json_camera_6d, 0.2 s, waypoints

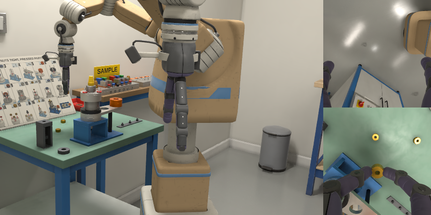R -372 -68 1456, -6 97 24, -14 -25 96, 14, tips 0 -15 145, 0 15 146. L 21 35 645, -5 97 24, -13 -25 96, 126, tips 0 75 146, 0 -74 147. Base. Camera 473, 5 -97 -24
{"right": {"position": [-0.372, -0.068, 1.456], "rotation": [-0.988, -0.019, -0.152, -0.142, -0.249, 0.958], "gripper": 0.014, "thumb": [0.000, -0.015, 0.145], "index": [0.000, 0.015, 0.146]}, "left": {"position": [0.021, 0.035, 0.645], "rotation": [-0.990, -0.015, -0.138, -0.130, -0.247, 0.960], "gripper": 0.126, "thumb": [0.000, 0.075, 0.146], "index": [0.000, -0.074, 0.147]}, "base": [0.000, 0.000, 0.000]}

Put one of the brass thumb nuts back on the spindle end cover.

{"right": {"position": [-0.319, -0.102, 1.396], "rotation": [-0.891, 0.064, -0.449, -0.450, -0.234, 0.861], "gripper": 0.000, "thumb": [0.000, -0.006, 0.141], "index": [0.000, 0.001, 0.140]}, "left": {"position": [0.021, 0.034, 0.645], "rotation": [-0.990, -0.017, -0.139, -0.130, -0.246, 0.960], "gripper": 0.126, "thumb": [0.000, 0.075, 0.146], "index": [0.000, -0.074, 0.147]}, "base": [0.000, 0.000, 0.000]}
